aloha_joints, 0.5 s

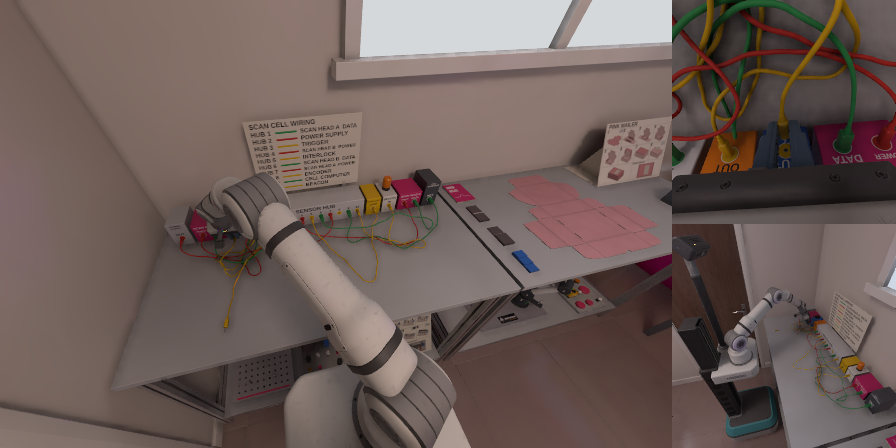R joints -33 57 71 -19 36 47, 702 373 49, 37 1 -93, -1 100 1, 11. Torso joints 572. Base. Camera 3 132 727, 70 -16 -70, -22 -97 0
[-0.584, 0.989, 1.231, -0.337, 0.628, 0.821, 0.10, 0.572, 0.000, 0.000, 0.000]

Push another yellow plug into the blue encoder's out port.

[-0.569, 1.028, 1.148, -0.323, 0.661, 0.786, 0.00, 0.572, 0.000, 0.000, 0.000]
